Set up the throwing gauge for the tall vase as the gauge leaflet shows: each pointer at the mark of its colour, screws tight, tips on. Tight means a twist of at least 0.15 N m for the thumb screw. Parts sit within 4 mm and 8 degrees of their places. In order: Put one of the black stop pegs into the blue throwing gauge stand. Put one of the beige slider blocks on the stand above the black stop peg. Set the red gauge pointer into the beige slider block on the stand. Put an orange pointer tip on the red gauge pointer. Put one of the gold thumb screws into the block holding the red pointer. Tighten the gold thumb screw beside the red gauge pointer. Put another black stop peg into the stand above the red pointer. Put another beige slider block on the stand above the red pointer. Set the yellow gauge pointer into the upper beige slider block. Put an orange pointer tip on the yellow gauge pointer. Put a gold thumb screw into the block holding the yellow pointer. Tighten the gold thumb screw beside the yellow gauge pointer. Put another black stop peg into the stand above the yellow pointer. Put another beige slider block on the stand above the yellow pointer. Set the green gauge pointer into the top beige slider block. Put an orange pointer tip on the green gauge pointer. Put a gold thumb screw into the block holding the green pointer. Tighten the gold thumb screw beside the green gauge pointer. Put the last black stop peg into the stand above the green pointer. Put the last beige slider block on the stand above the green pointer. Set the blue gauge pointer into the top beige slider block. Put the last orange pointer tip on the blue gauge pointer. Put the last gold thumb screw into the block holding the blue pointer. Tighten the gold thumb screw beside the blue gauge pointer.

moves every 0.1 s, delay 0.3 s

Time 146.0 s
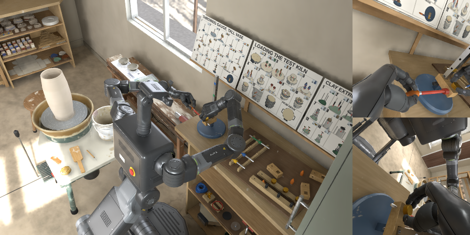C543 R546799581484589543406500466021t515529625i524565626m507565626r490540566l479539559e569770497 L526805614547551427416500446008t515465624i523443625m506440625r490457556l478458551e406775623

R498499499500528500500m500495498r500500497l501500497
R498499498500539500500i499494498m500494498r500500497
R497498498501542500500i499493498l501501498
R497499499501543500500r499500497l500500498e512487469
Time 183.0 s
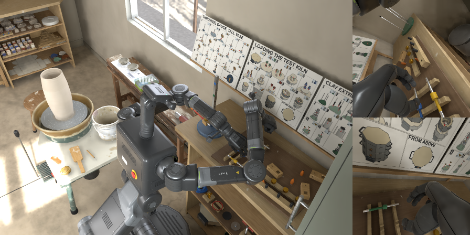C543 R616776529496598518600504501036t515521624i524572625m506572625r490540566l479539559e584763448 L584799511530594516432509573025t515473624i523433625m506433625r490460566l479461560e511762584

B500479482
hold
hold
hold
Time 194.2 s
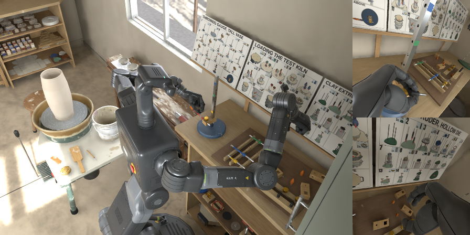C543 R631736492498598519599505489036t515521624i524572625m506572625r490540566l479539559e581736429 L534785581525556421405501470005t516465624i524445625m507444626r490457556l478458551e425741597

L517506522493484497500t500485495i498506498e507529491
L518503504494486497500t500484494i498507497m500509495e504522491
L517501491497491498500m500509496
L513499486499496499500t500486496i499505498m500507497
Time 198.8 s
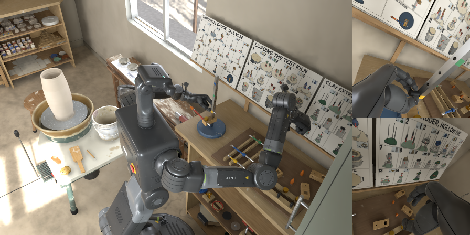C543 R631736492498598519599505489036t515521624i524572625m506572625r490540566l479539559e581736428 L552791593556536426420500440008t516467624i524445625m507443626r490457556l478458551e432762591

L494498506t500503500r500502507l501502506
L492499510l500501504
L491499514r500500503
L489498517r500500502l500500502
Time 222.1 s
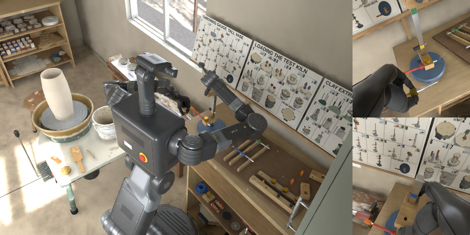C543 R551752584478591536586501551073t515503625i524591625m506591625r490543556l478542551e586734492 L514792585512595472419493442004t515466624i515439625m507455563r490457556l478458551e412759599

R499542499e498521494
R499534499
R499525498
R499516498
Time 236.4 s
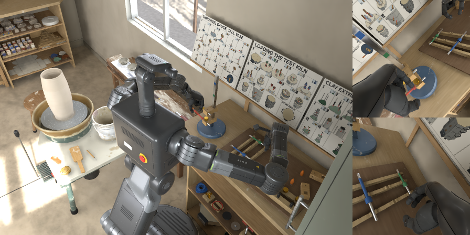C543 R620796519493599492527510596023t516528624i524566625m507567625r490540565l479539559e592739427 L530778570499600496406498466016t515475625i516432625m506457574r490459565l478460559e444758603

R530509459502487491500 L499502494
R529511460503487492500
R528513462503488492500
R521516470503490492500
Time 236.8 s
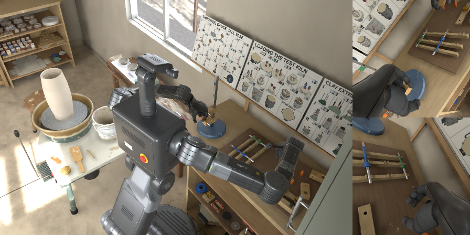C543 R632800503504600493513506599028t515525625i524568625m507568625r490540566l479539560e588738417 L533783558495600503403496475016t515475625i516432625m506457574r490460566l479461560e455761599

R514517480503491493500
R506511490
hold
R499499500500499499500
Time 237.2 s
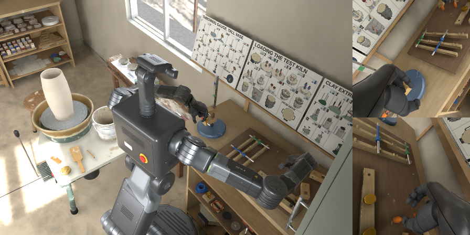C543 R646806486517599500495501600028t515525625i524568625m507568625r490540566l479539560e586738412 L533783558495600503403496475016t515475625i516432625m506457574r490460566l479461560e455761599

hold
hold
hold
hold
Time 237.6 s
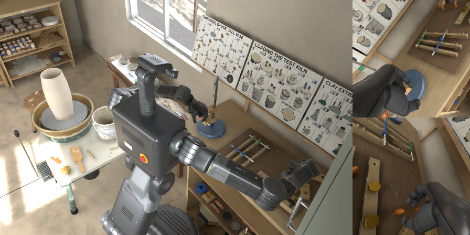C543 R648809484520598502491499600028t515525625i524568625m507568625r490540566l479539560e586740412 L533783558495600503403496475016t515475625i516432625m506457574r490460566l479461560e455761599

R498499501
R497499502 L498499501
R497498502
R498498501
L498499500
hold
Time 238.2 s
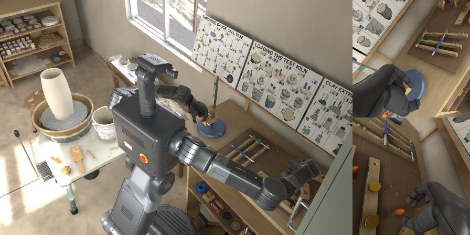C543 R648810484521598503490499600028t515525625i524568625m507568625r490540566l479539560e586740412 L533783558495600503403496475016t515475625i516432625m506457574r490460566l479461560e455761599

hold
R499506500
R500513500499500501500e503503507
R500515500
R500513501500500501500
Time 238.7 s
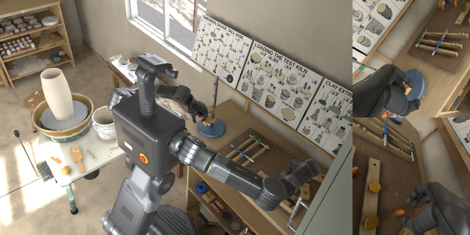C543 R648810484521598503490499600028t515525625i524568625m507568625r490540566l479539560e586740412 L533783558495600503403496475016t515475625i516432625m506457574r490460566l479461560e455761599

R499513500500500501500
R498512500500500501500t500504500i500498500m500497500
Rt500506500i500496500m500495500
R499501500m500495500
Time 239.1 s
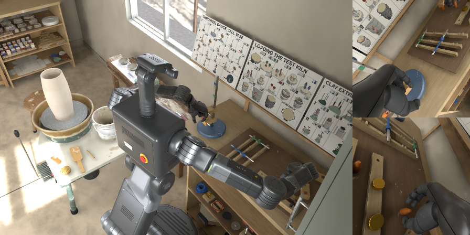C543 R648815484519598502490500600028t515525625i524568625m507568625r490540566l479539560e587742415 L533783558495600503403496475016t515475625i516432625m506457574r490460566l479461560e455761599

Rt500505500i500496500m500495500
R499499500500500499500t500505500i500496500m500495500
Rt500505500i500496500m500495500
R498499500500500499500t500505500i500496500m500495500
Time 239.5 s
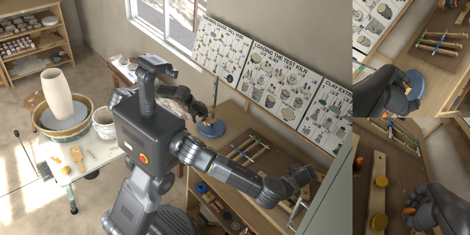C543 R648819484518598502490500600018t515531625i524564625m507563625r490540566l479539560e587743416 L533783558495600503403496475016t515475625i516432625m506457574r490460566l479461560e455761599

R498498500t499500500i500496501m500499500
R498498500500500499500i499495500m500500499
Rt500503499i499498500m500498499
Rt501509498i499499499m500496499r500500499l500500499
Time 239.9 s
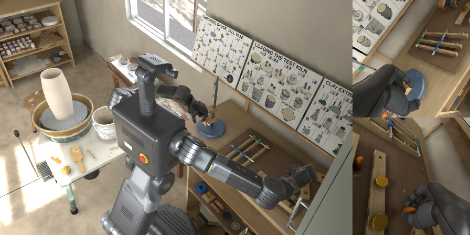C543 R648819484519598502490500600010t515534625i524559625m507559626r490540566l479539560e587743416 L533783558495600503403496475016t515475625i516432625m506457574r490460566l479461560e455761599

R499495500t501510498r500500497l500500497
R499491500i500498499
R499487500t500507498i500497499m499495498r500500497l501500497
R499484500i499496499r500500497l501501498
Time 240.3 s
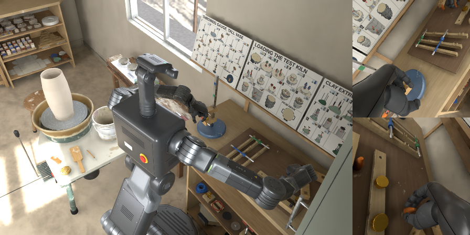C543 R648819484520598502490500600009t515535625i524558626m507559626r490540566l479539559e587743416 L533783558495600503403496475016t515475625i516432625m506457574r490460566l479461560e455761599

R499479500
R499477500
R499484500r500501499l500500499
R498493501
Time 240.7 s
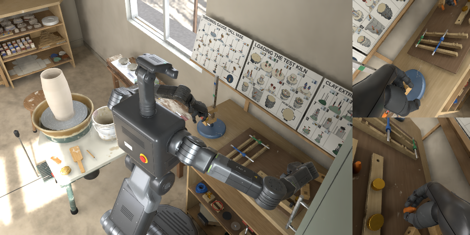C543 R648814484520598502490500600009t515535625i524558626m506559626r490540562l479540555e586741414 L533783558495600503403496475016t515475625i516432625m506457574r490460566l479461560e455761599

hold
hold
hold
R487497506500497500500
R473495514500494500500
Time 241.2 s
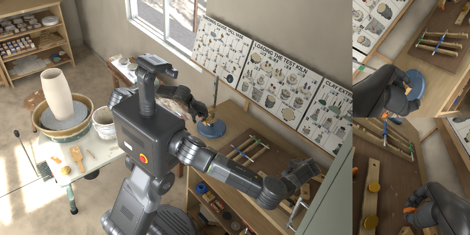C543 R648809484520598502490500600009t515535625i523558626m506559626r490541560l479540554e586739413 L533783558495600503403496475016t515475625i516432625m506457574r490460566l479461560e455761599

R461493521500492500500
R455492524500490501500
R450491526500488502500
R450491526500488502500
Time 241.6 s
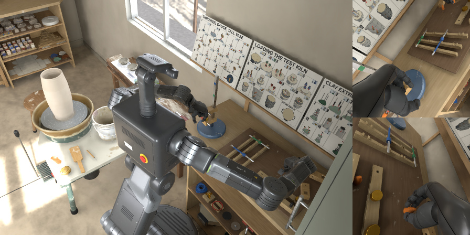C543 R641808488520598503485500599009t515535625i523558626m506559626r490541560l479540554e586738412 L533783558495600503403496475016t515475625i516432625m506457574r490460566l479461560e455761599

R451492527499488501500i500497499r499501499
R451492528499488501500e504499507
R451493530500488502500
R452494531500489502500
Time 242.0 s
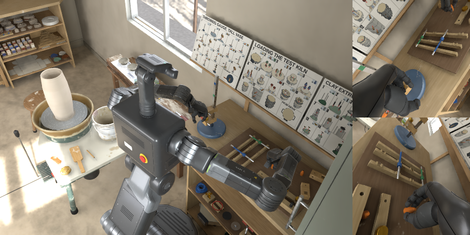C543 R621805499517598506469500595009t515535625i524558626m506559626r490541560l479540554e585737410 L533783558495600503403496475016t515475625i516432625m506457574r490460566l479461560e455761599

R451496531500489502500
R452496531500489501500
R452498532500489501500
R453500533500490501500
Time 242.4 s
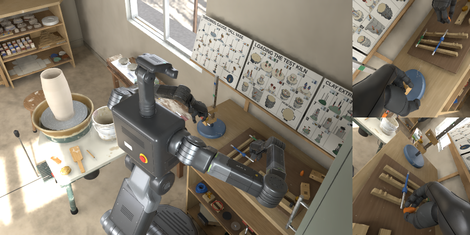C543 R604803510515599507456500590008t515535625i524558626m506559626r490541560l479540554e587738415 L533783558495600503403496475016t515475625i516432625m506457574r490460566l479461560e455761599

R453503533500490501500
R455507533500490501500e506514538
R459512531500490501500
R465517527500491501500
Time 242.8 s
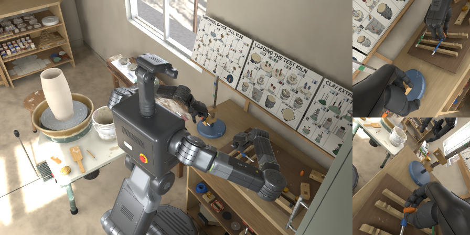C543 R583803525512599509441499581008t515535625i524558626m506559626r490541560l479540554e590744425 L533783558495600503403496475016t515475625i516432625m506457574r490460566l479461560e455761599

R477521517500493501500
R489523508500495501500
R496522502
R498519500
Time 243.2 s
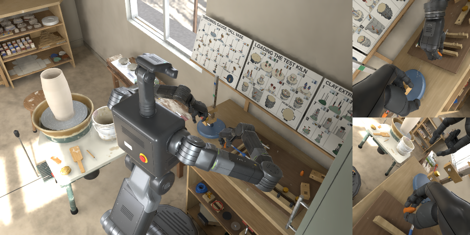C543 R569808536509599510432499573008t515535625i524558626m506559626r490541560l479540554e592751440 L533783558495600503403496475016t515475625i516432625m506457574r490460566l479461560e455761599

R499513499
R499507500
R499503500
hold
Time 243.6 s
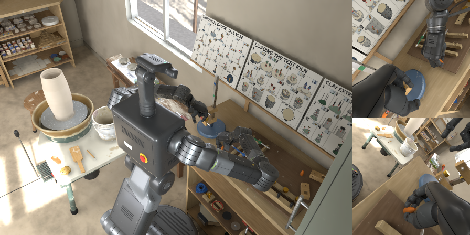C543 R566818538508599510428498570008t515535625i524558626m506559626r490541560l479540554e590756444 L533783558495600503403496475016t515475625i516432625m506457574r490460566l479461560e455761599

Rt499508498
Ri499497499l500500499
Rt499509497r500501499l500501499
Rr500501498l500501499 Lt500501500i500498501m500499501
Lt500509501i500489502m500499511
Ri499496499l501500499 Lt500522502i503476502m499485535
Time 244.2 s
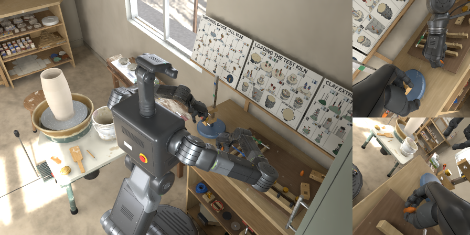C543 R566819539508599511428498570008t515535625i524558626m506558626r490541560l479540554e590757444 L533783558495600503403496475016t515475625i516432625m506457574r490460566l479461560e455761599

Lt500531499i503470499m498463546
Lt500527496i506477496m500447535
Li506487497m501459516
Lm502475502
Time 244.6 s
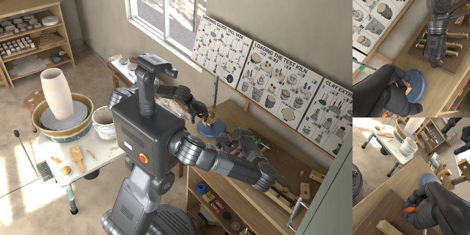C543 R566819539508599511428498570008t515535625i524558626m506558626r490542558l478541553e590757444 L533783558495600503403496475045t515491627i517412628m505450601r490460566l479461560e455761599

Lm501487500
Lt500501500
hold
hold
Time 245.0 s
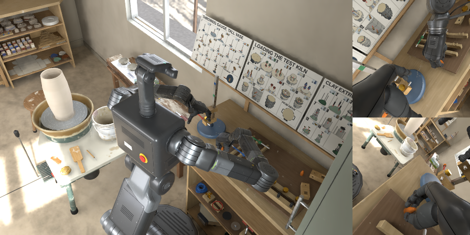C543 R566819539508599511428498570008t515535625i523558626m506558626r490542558l479541552e590757444 L533783558495600503403496475096t515512623i523394624m506399626r490460566l479461560e455761599

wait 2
Rt500504499i500498499m500498499 Lt500489501i500505501m500505499
Rt501500500i500499500m500499500 Lt500483501i500511501m500511499
Rt500499500i500501500m500501500 Lt500484501i500512501m500511500
R499499500t500499500i500502500m500502500 Lt500487500i500511500m500512500
R499496499t500498500i500503500m500503500 Lt500487500i500511500m500512500
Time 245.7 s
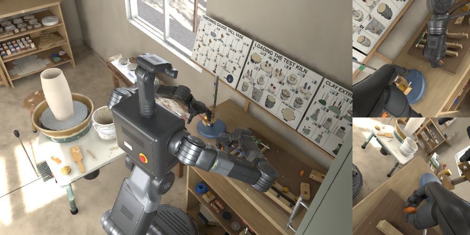C543 R566819539508599511428498570008t515535625i524558626m506558626r490542558l479541552e590757444 L533783558495600503403496475096t515510623i524396625m506396626r490460566l479461560e455761599

R499492499t500497500i500503500m500503500 Lt500487500i500510500m500512500
R499485500t500493500i500508500m500508500r500499502l500499502 Lt500488500i500511500m500512500
R500480500t500493500i500508500r500499505l501498503 L500500498501501500500t500491500i500511500m500512500
R501474498500498499500l500499505 L509506493503503501500t500493500i500512500m500512500
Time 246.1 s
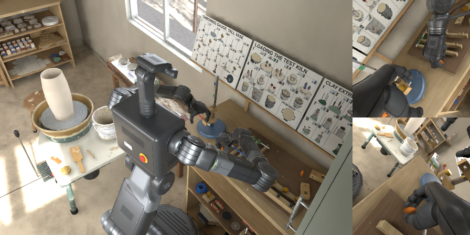C543 R566819539508599510428498570013t515533625i524560626m506561626r490542558l479541552e590757444 L533783558495600503403496475063t515490624i523412626m506412625r490460566l479461560e455761599

R505472494501496499500r500500503l500499504 L520514486506506501500t500499500i500506500m500505500
R518477483502492498500r500500502l500500503 L530522480510509501500t500498500i500505500m500505500
R531485471503489498500r500500502 L536527476513511501500i500503499m500502499l500500499
R539493464503488498500r500500502l501500501 L540529473514511500500t501493499i500505499m500504499r500500498l500500498e541503478
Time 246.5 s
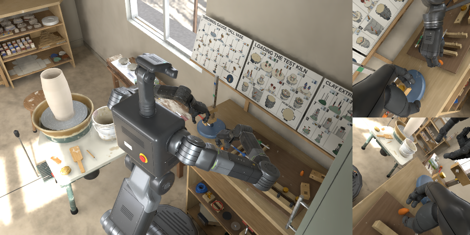C543 R566812538508599510428499569028t515525625i524568626m506568626r490541562l479539556e591754443 L534784557495600505403496477035t515477624i524427626m506427625r490460566l479461560e457761599

R541498462503487498500e498487471 L541528472513511499500t500501500i500501500m501500500r500500501l500499500e540502476
R543500462503486497500r500499501l500500501e497488475 L540527473513511498500t500496499i500502500m500502500r500500499l500499500e537502473
R542500462504486497500r500499501e496490479 L536526476512510498500t500502501i500499501m500499501r500500501l500500501e532503473
R542499462504486498500 L527525482510509498500i500499500
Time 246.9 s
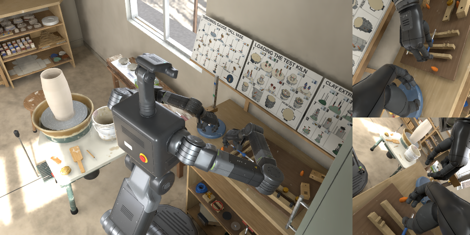C543 R577805528509598515419498559029t515525625i524569626m506568626r490541565l479539559e591749433 L548795549495597522401497490027t515474624i523432625m506432625r490460565l479461559e472763591

R542498463504485498500 L517523488508507498500
R542496464504485498500 L508514494505505498500t500501500
R540496466504486498500 L502505498502502499500
R534498471503489498500 L499500500
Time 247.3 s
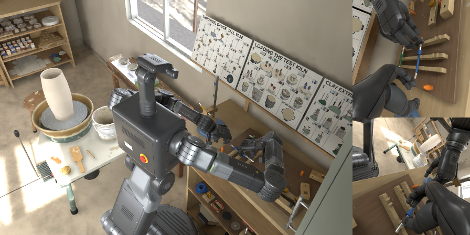C543 R595805512509597523409498542029t515525625i524569626m506568626r490540566l478539560e590744424 L563806539500592538400499503027t515474625i524432626m506432625r490460566l479461560e485764580

R525500478502492499500
R513500488501495499500
R504499496
hold
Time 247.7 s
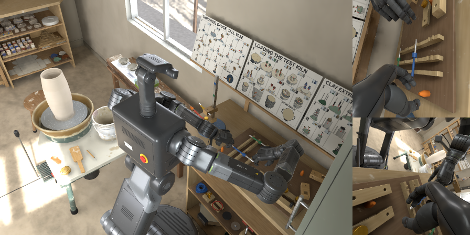C543 R610804500506595530403498525029t515525625i524569626m506568626r490540566l478539560e589743422 L566810538503590543400500508028t515475625i524432625m506432626r490460566l479461560e486765578

hold
L498506501
L498514502
L498516502
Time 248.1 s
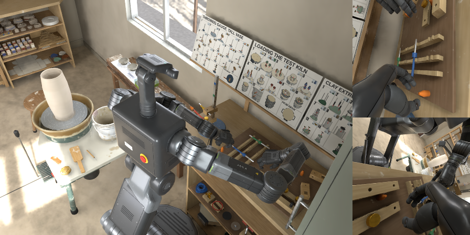C543 R615804495505595532402499519029t515525625i524569626m506568626r490540566l478539560e590743422 L566810538503591542400500508028t515475625i524432625m506432626r490460566l479461560e486765578

L499514500501500499500
L499513500502500499500
L499513499502500500500t500496500i500502500m500503500
L499507500t500494500i500505500m500506500
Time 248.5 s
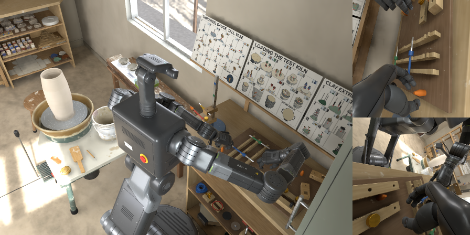C543 R615804495505595531402499519029t515525625i524569626m506568626r490540566l478539560e590743422 L566814538503591542400500508028t515475625i524432625m506432626r490460566l479461560e485767578

hold
L498500500499500500500t500495500i500505500m500506500
Lt500495500i500505500m500506500
L498500500499500500500t500495500i500505500m500506500
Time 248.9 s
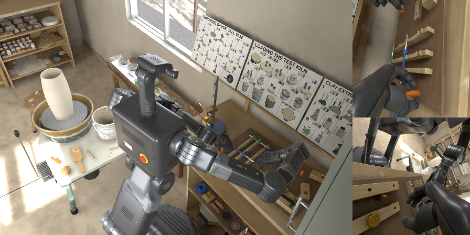C543 R615804495505595531402499519029t515525625i524569626m506568626r490540566l478539560e590743422 L566819538503590544400500507023t515472625i523434625m506434626r490460566l479461560e485770576

Lt500495500i500505500m500506500
Lt499500499i500506499m500501499
L498500501499500500500t500497499i500502500m500503499
Lt500491498i500502499m500505498r500500499l500500499
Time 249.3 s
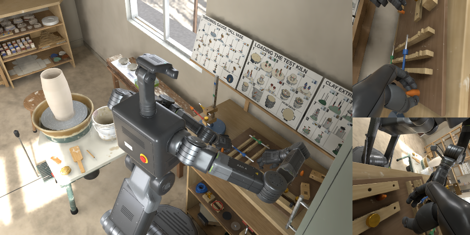C543 R615804495505595531402499519029t515525625i524569626m506568626r490540566l478539560e590743422 L566819538503590543400500508012t516467625i523439626m506441626r490460566l479461560e484770576

L498499501t501489497r500500497l501500497
L498497500i499503499m499505498
L499493500r500500497l501500497
L499487500t500493498r500500497
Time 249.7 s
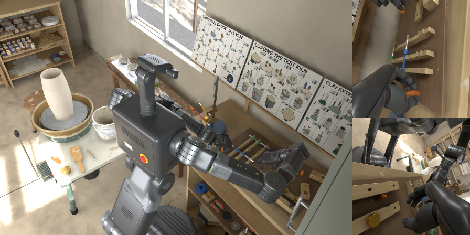C543 R615804495505595531402499519029t515525625i524569626m506568626r490540566l478539560e590743423 L566819538504590542400500508010t515467625i524441626m507442626r490460566l479461559e484770577

L499483500t500494499m500505498r500500497l500500498e505491503
L499479500i500503499r500499498l500499498e506489504
L499478500m500504498e506489503
L499485500t500493498r499498499
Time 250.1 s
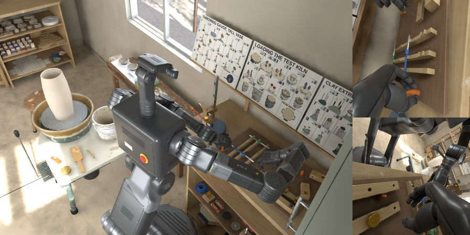C543 R615804495505595531402499519029t515525625i524569626m506568626r490540566l478539560e590743423 L566817538503590542400500507009t516465624i523441626m506442626r490460562l479461556e484769577

hold
hold
L498499500
hold
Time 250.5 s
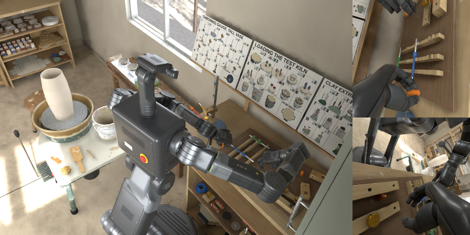C543 R615804495505595531402499519029t515525625i524569626m506568626r490540566l478539560e590743422 L566809538504590542400500508009t516466625i524441626m506443626r490459560l479460554e486765579

R502499496500499500500t500497500i500504500m500504500 L492499503497498499500
R509501489501497500500 L482498508491495497500
R514502481502495499500 L473498513487493494500
R517504476502494499500 L469498515486492492500
